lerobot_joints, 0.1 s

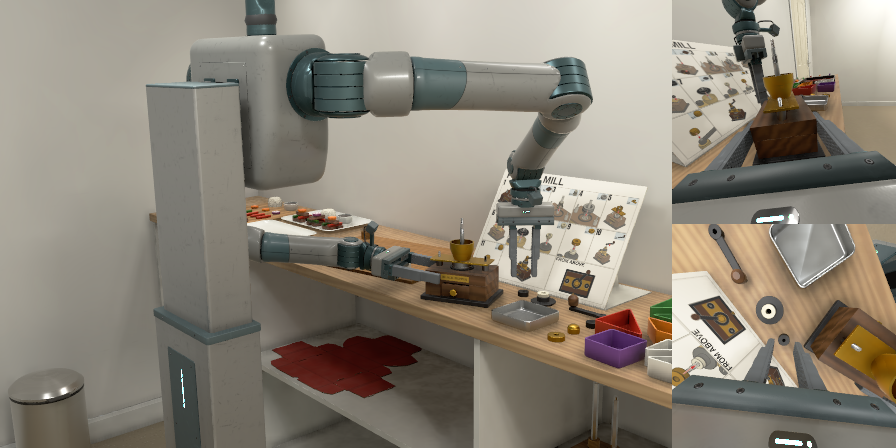R joints 89 31 -124 90 89 -56 -168, 625 -217 62, 0 0 -100, -73 68 0, 36. L joints 7 23 -46 97 108 -22 91, 492 -79 58, 39 -92 -9, -92 -39 0, 100. Torso joints 880. Base. Camera -842 -1400 607, 59 78 -22, 79 -61 -3
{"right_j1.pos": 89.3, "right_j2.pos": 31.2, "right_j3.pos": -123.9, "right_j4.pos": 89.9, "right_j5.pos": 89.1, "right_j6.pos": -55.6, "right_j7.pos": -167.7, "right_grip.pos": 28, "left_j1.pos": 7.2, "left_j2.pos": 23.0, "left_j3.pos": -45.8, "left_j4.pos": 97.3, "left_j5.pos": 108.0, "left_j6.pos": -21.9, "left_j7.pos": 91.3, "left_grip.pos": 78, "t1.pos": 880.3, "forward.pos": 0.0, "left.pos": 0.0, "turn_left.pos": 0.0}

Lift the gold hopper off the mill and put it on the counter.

{"right_j1.pos": 89.7, "right_j2.pos": 31.4, "right_j3.pos": -123.7, "right_j4.pos": 90.1, "right_j5.pos": 89.6, "right_j6.pos": -56.1, "right_j7.pos": -167.9, "right_grip.pos": 28, "left_j1.pos": 6.9, "left_j2.pos": 22.8, "left_j3.pos": -45.8, "left_j4.pos": 97.5, "left_j5.pos": 107.7, "left_j6.pos": -21.0, "left_j7.pos": 91.4, "left_grip.pos": 70, "t1.pos": 880.3, "forward.pos": -0.1, "left.pos": 0.0, "turn_left.pos": 0.0}
